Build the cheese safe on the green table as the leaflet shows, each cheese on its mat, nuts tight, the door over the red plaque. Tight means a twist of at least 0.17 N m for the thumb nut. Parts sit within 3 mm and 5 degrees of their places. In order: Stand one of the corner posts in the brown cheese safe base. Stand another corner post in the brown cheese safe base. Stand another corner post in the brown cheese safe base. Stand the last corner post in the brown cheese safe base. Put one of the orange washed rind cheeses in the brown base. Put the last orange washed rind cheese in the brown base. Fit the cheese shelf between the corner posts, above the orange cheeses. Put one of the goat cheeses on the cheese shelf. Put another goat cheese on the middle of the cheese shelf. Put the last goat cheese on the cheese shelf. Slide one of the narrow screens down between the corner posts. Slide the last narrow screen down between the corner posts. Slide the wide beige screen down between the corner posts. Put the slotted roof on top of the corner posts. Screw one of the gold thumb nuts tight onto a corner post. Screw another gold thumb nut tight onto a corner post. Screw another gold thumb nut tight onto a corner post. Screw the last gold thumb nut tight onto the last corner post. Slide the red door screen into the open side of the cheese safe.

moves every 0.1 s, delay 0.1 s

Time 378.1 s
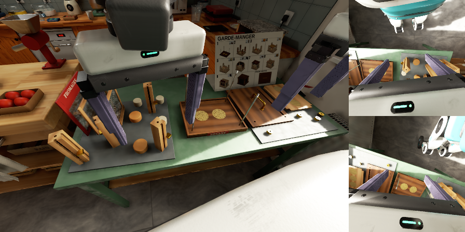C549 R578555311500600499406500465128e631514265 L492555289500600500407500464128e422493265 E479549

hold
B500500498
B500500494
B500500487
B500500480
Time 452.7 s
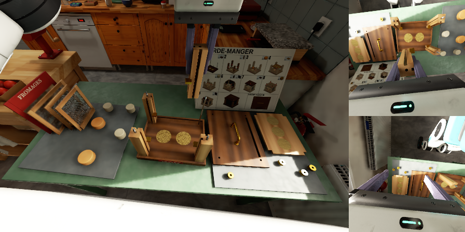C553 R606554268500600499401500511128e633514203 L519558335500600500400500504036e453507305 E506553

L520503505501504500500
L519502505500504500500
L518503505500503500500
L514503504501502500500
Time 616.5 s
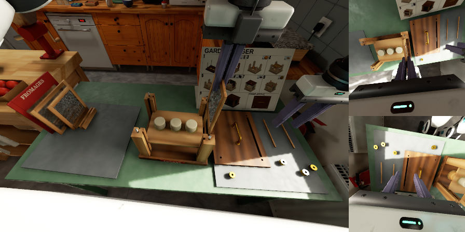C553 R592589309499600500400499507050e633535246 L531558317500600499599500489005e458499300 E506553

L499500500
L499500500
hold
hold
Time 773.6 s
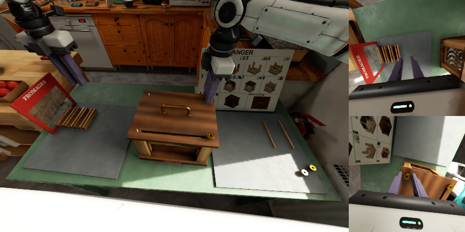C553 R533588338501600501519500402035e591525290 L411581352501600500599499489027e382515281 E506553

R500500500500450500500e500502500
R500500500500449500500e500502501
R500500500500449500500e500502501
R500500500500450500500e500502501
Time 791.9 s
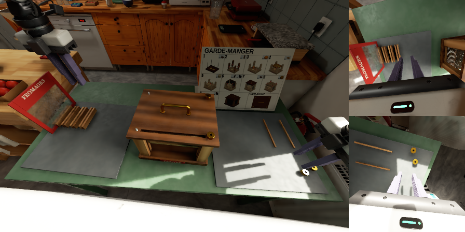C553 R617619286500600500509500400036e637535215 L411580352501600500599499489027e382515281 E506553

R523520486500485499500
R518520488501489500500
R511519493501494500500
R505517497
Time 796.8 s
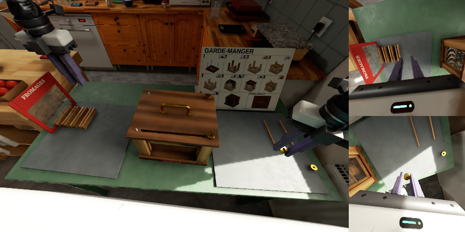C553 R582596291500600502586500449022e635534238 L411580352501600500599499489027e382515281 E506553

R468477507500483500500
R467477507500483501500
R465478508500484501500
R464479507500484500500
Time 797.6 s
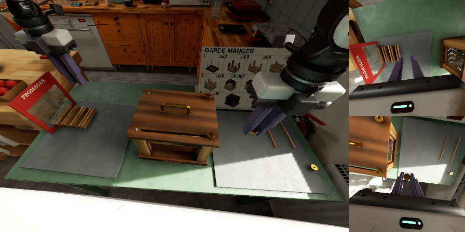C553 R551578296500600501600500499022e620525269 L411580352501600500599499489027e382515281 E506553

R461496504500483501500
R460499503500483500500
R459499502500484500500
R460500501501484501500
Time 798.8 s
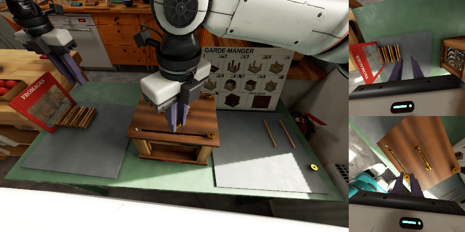C553 R499576300499600501573500569022e572522296 L411579352501600500599499489027e382515281 E506553

R460501505501484501500e462497503
R460500505501484500500e461498501
R462500504501485500500e463500500
R467500504501486501500e469499498
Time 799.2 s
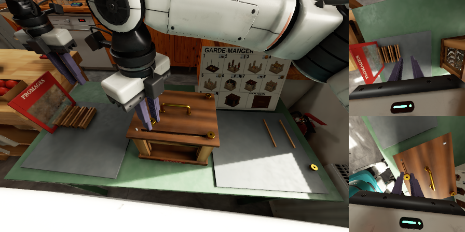C553 R481577303500600501554500584022e555521297 L411580352501600500599499489027e382515281 E506553

R473500503500488501500
R482505502500492501500
R489509502501496501500
R495512501
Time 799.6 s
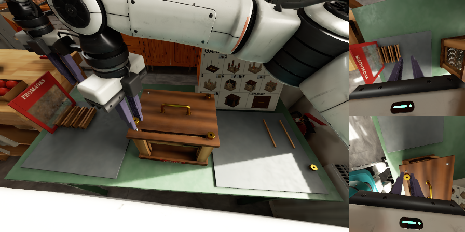C553 R473579304499600501542500591022e547522296 L411580352501600500599499489027e382515281 E506553

R498512500500500500500
R500509500
R500506500
R500503500
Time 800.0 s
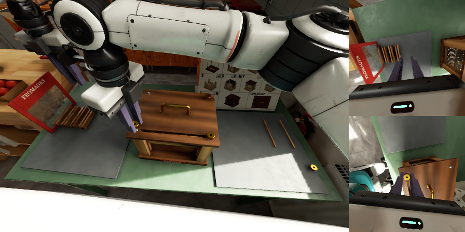C553 R472583304499600501542500591022e546524296 L411580352501600500599499489027e382515281 E506553

hold
hold
hold
R500500500
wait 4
R500498500
hold
hold
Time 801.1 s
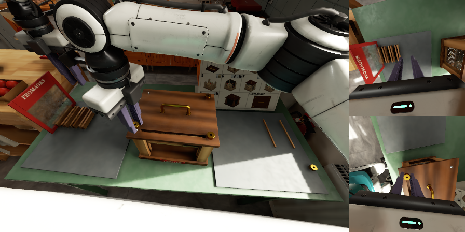C553 R472583304499600501542500591022e546524296 L411580352501600500599499489027e382515281 E506553

hold
R500500499
R500501498
R500502498
R500503499
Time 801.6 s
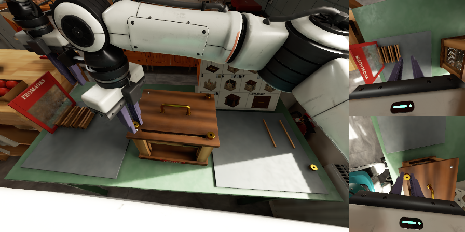C553 R472583303499600501542500591022e546525296 L411580352501600500599499489027e382515281 E506553

R500503500
R500503500
R500502500
R501502500
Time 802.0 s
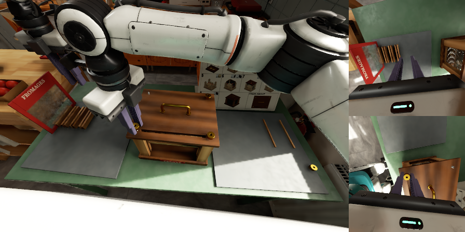C553 R472585303499600501542500591022e546525296 L411580352501600500599499489027e382515281 E506553

R501502501
R501503501
R500502500
hold
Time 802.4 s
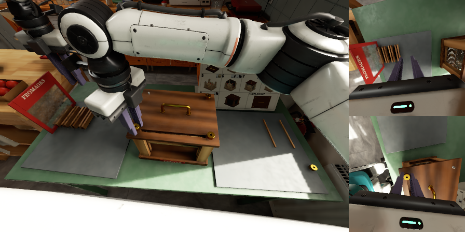C553 R472586303498600501542500591022e547526296 L411580352501600500599499489027e382515281 E506553

R500500500
hold
hold
R501500500500507500500
R501501500500518500500
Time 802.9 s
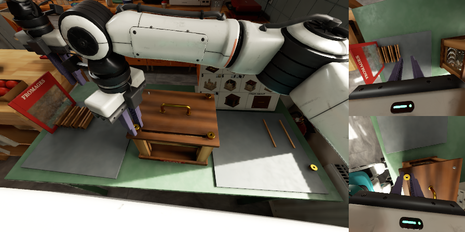C553 R472586303499600501544500590022e547526296 L411580352501600500599499489027e382515281 E506553

R500501500500533499500e499496499
R500501500499545500500e499494499
R500501500500550500500
R500501500500552500500
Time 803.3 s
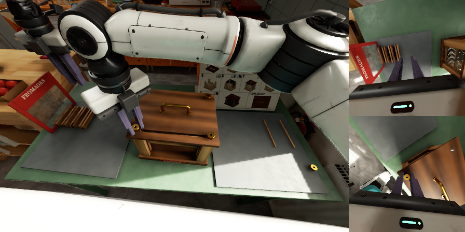C553 R472585303499600501584500554022e546524296 L411579352501600500599499489027e382515281 E506553

R500501500500552500500
R500501500500552500500
R500501500500552500500e500495500
R500501500500552500500e500493499
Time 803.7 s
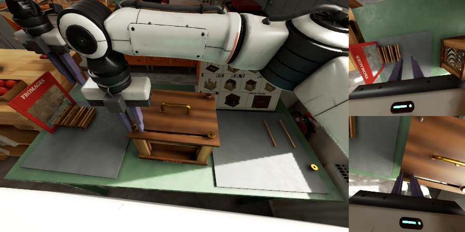C553 R472586303500600501598500478022e546523296 L411579352501600500599499489027e382514281 E506553

R500501500500552500500e500494499
R500501500500552500500e500496499
R499501500500552500500e500496499
R499501500500552500500e500496499
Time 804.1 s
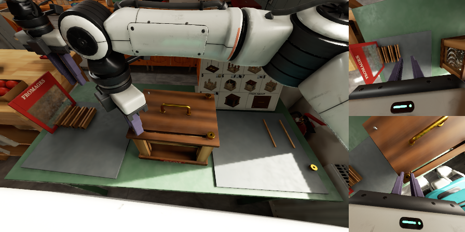C553 R471586303501600501553500415022e546521295 L411580352501600500599499489027e382515281 E506553

R499501500500552500500e501495499
R499501500500552501500e501494499
R499501500500552501500e501494499
R499501500500552500500e500495499
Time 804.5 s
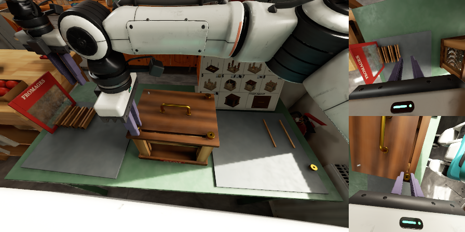C553 R471586303501600500477500403022e546518295 L411580352501600500599499489027e382515281 E506553

R499501500500552500500e500494499
R499501500500552500500e500494498
R499501501500552500500e500493498
R500501501500552500500e500493498
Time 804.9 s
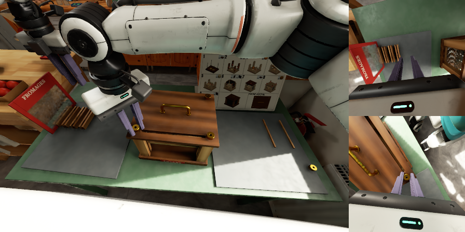C553 R471586303501600499415500448022e546515294 L411580352501600500599499489027e382515281 E506553

R500501501500552500500e500492498
R500501501500552500500e500492498
R500501501500552500500e500492497
R500501501500552500500e499492497
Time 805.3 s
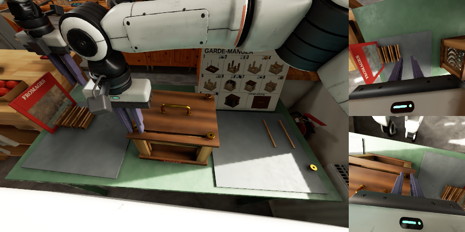C553 R472587304500600499403500524022e546512293 L411580352501600500599499489027e382515281 E506553

R500501501500552500500e500491497
R501501500500549500500e500490497
R501501500500536500500
R501501500500521500500
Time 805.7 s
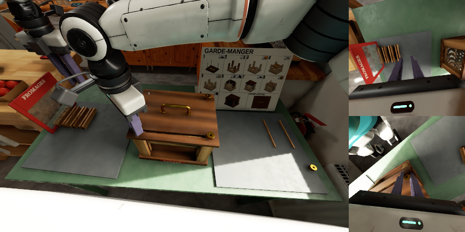C553 R472587303499600499445500583022e545508292 L411580352501600500599499489027e382515281 E506553

R501501501500512500500
R501500501500508500500
hold
hold
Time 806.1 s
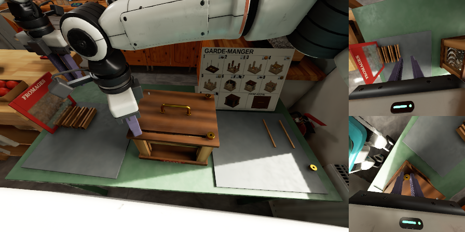C553 R472587303499600499461500592022e545508292 L411580352501600500599499489027e382515281 E506553

R501501501501500500514
R501501501501500500512
hold
R500500500
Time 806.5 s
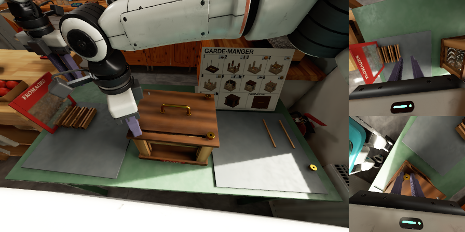C553 R472587304499600500461500592036e545508292 L411580352501600500599499489027e382515281 E506553

R500499499500496500500
R499499500500477500500
R499500500500456500500
R500500500500447500500e501509503
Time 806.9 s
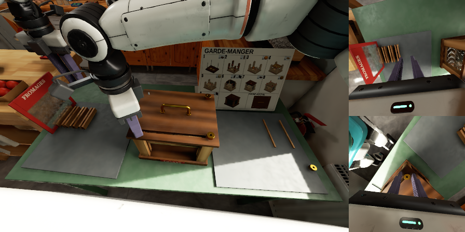C553 R472587304499600500440500580034e546510293 L411580352501600500599499489027e382515281 E506553

R500500500500446500500e501508502
R500499500500446500500e500509503
R500500500500446499500e500509503
R500500500500446499500e500508502
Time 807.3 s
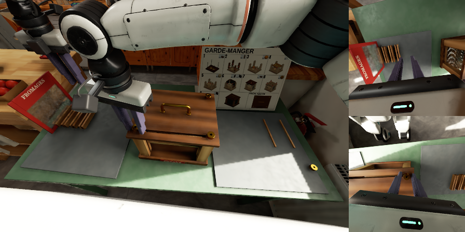C553 R472586304500600499401500510034e546514294 L411580352501600500599499489027e382515281 E506553

R500501500500446500500e500508502
R500501500500446500500e501508502
R500500500500446500500e500507502
R500500500500446500500e500507502
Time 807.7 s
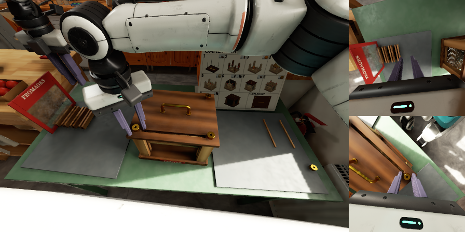C553 R471586304500600499425500434034e546517295 L411580352501600500599499489027e382515281 E506553

R500500500501446500500e500507501
R500500500501446500500e500507501
R500500500500446500500e500506501
R500500500500446500500e500505501
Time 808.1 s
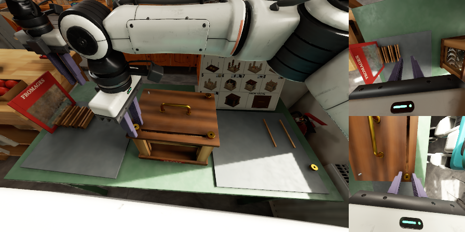C553 R471586303501600500497500400034e547520295 L411579352501600500599499489027e382515281 E506553

R500501500500445500500e500505501
R500500500500445500500
R500500500501446500500
R500500499501446500500
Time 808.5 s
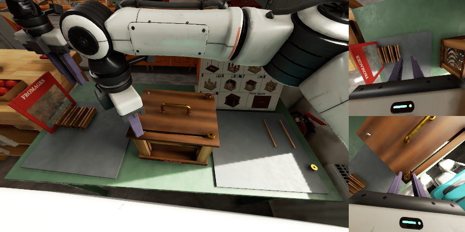C553 R472586303500600501572500430034e547523296 L411580352501600500599499489027e382515281 E506553

R500500499500446500500e500503501
R500500500500446500500e499501500
R500501501500446500500e499502500
R500500501500446500500
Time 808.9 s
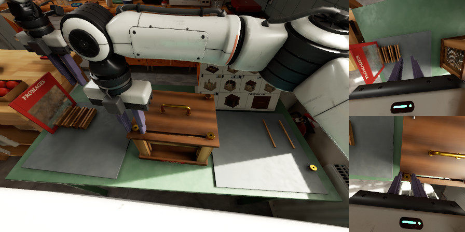C553 R472586303500600501600500505034e546524296 L411580352501600500599499489027e382515281 E506553

R500499500500446500500
R500501499500446500500
R499501500501449500500e500501500
R500500500500468500500
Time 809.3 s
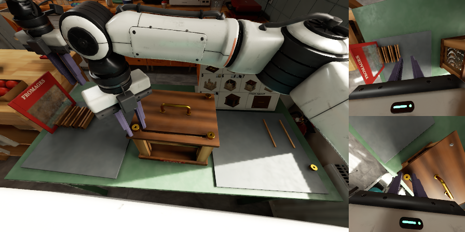C553 R472586303499600500564500576034e546526296 L411580352501600500599499489027e382515281 E506553

hold
R500500500500499500500
hold
R500500500500500500493
hold
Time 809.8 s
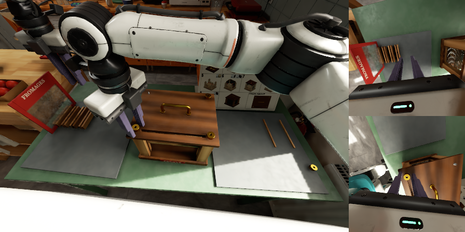C553 R472586303499600500549500587034e546526296 L411580352501600500599499489027e382515281 E506553

hold
R500500500500501500504
R500500500500500500493
R500500500500500500500
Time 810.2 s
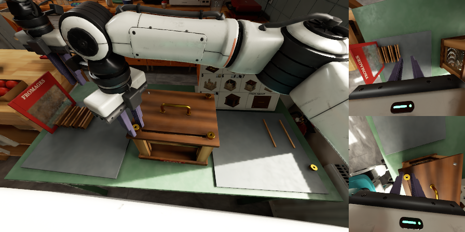C553 R472586303499600500549500587027e546526296 L411580352501600500599499489027e382515281 E506553

hold
R500500500500500500504
R500500500500500500493
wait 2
R500500500500500500504
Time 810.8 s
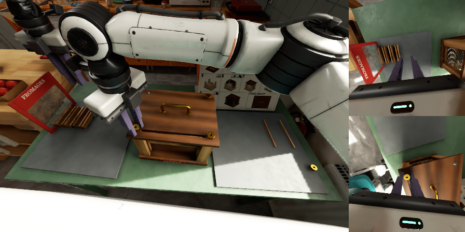C553 R472586303499600500549500587023e546526296 L411580352501600500599499489027e382515281 E506553

hold
hold
R500500500500504500500
R500500500500512500500
R500501500500524500500
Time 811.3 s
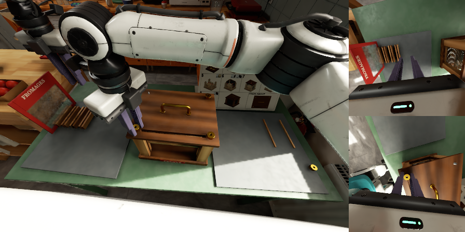C553 R472586303499600500554500584022e546526296 L411580352501600500599499489027e382515281 E506553

R500501500500539500500
R500501500500548500500e501496500
R500501500500551500500e501494499
R500500500500551500500
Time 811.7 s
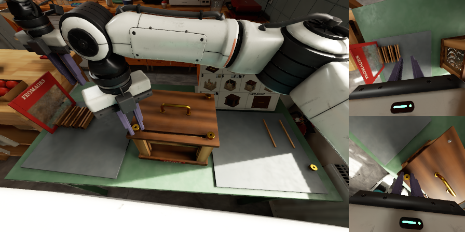C553 R472587303500600501592500539022e546525296 L411580352501600500599499489027e382515281 E506553

R500500500500551500500
R500500499500552500500
R500500499500552500500e500495500
R500500499500551500500e500493499
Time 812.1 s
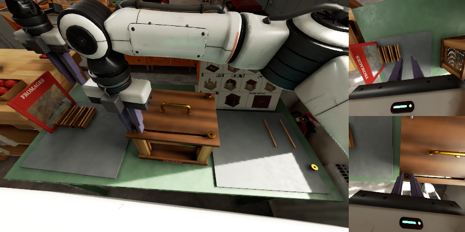C553 R472586303500600501593500462022e546523296 L411579352501600500599499489027e382514281 E506553

R499500499500551500500e500494499
R499500500500552500500e500496499
R500500500500551500500e500495499
R500500500500551500500e501495499
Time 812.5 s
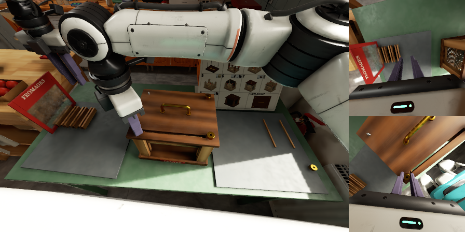C553 R471586303501600501539500408022e546521295 L411580352501600500599499489027e382515281 E506553

R500500500500552500500e501495499
R500500500500552501500e500494499
R500500500500551500500e500494499
R500500500500551500500e500494499
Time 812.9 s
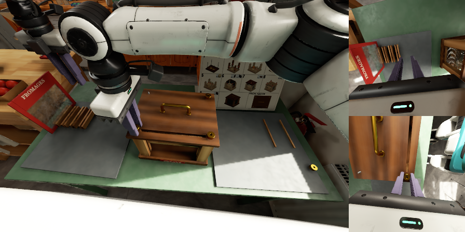C553 R471586303501600500463500407022e546518295 L411580352501600500599499489027e382515281 E506553

R500500500500552500500e500494499
R500500500500552500500e500493498
R500500500500551500500e500493498
R500500500500551500500e500493498
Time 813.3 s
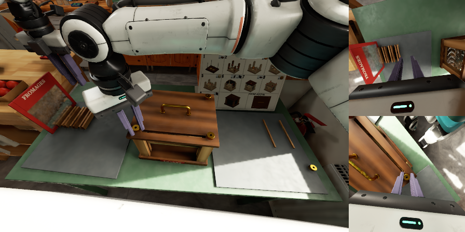C553 R472587303501600499408500460022e546515294 L411580352501600500599499489027e382515281 E506553

R500500500500551500500e500492498
R500500500500552500500e500491497
R500499500500552500500e500491497
R500499501500551500500e500491497
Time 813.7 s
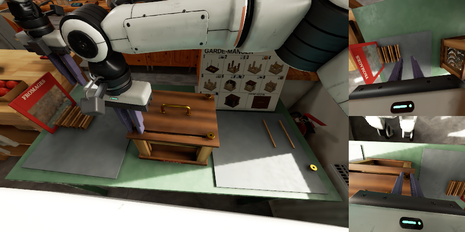C553 R472587304500600499407500537022e546512293 L411580352501600500599499489027e382515281 E506553

R500500501500551500500e500491497
R500500501500543500500e500492497
R500499501500528500500
R500499501501516500500
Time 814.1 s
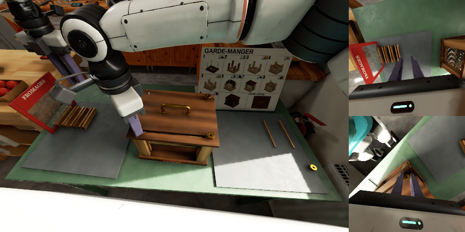C553 R472587303499600499451500587022e545509292 L411580352501600500599499489027e382515281 E506553

R500499501501510500500
R500499501500506500500
hold
hold
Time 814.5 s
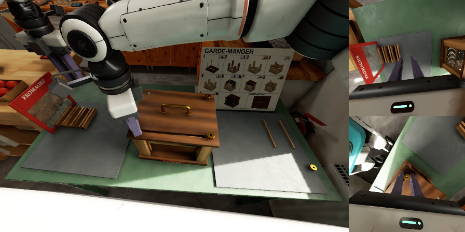C553 R472587303499600499463500593022e545508292 L411580352501600500599499489027e382515281 E506553

R500499501500500500514
R500499501500500500512
hold
R500500500500499500500
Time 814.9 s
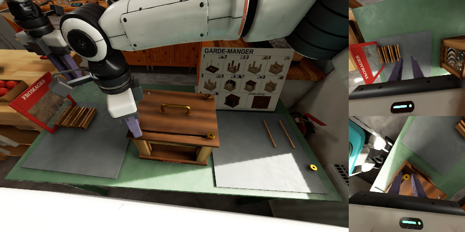C553 R472587304499600500464500593036e545508292 L411580352501600500599499489027e382515281 E506553

R500500499500496500500
R500500499500478500500
R500500499500459500500
R500501499500451500500e502508503
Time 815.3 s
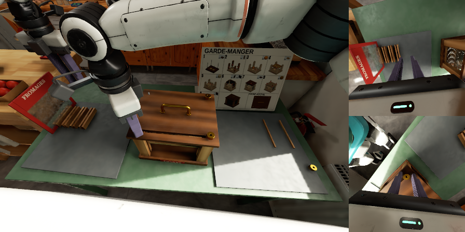C553 R472586304499600499436500576034e546511293 L411580352501600500599499489027e382515281 E506553

R501501500500450500500e501507502
R500500500500450500500e501508502
R500500500500449500500e501509503
R500500500500449500500e500508503
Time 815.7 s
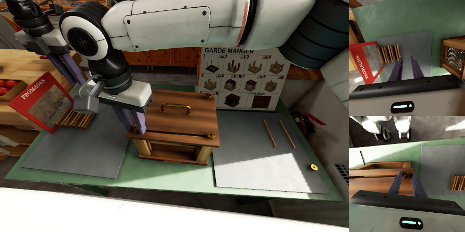C553 R472586304500600499401500510034e546514294 L411580352501600500599499489027e382515281 E506553

R500500500500450500500e500508502
R500500500500450500500e500507502
R500500500501449500500e500507502
R500500500501449500500e500506501
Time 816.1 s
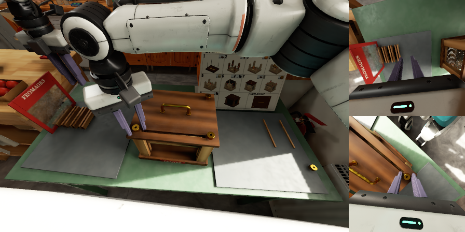C553 R471587303500600499422500438034e547517295 L411580352501600500599499489027e382515281 E506553

R500501500500450499500e499507501
R500500501500450499500e499506501
R500500500500449500500e500505501
R500500500500449500500e500505501
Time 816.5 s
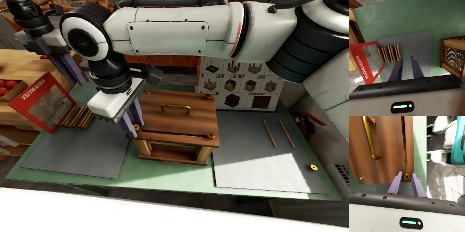C553 R471586303501600500487500401034e547520295 L411580352501600500599499489027e382515281 E506553

R500499500500450500500e500505501
R499500500500450500500e500505501
R500500500501449500500e500505501
R500500500501449500500e500504501
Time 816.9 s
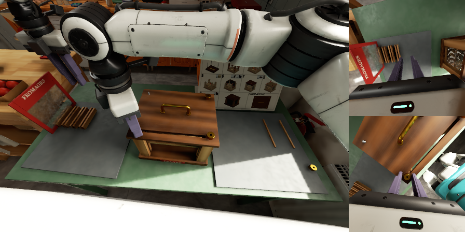C553 R471587303501600501560500420034e546522296 L411580352501600500599499489027e382515281 E506553

R500501499500450500500e500504500
R500500500500450500500e500504500
R500500500500449500500e500504501
R500500500500449500500e500503501
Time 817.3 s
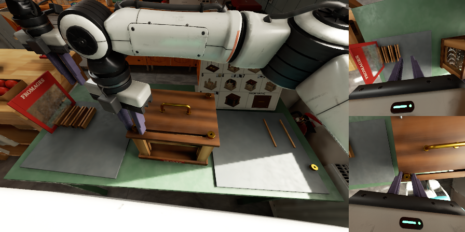C553 R472586303500600501599500484034e547524296 L411580352501600500599499489027e382515281 E506553

R500501500500449500500e500503500
R500500500500450500500
R500499500500450500500
R500500500500449500500
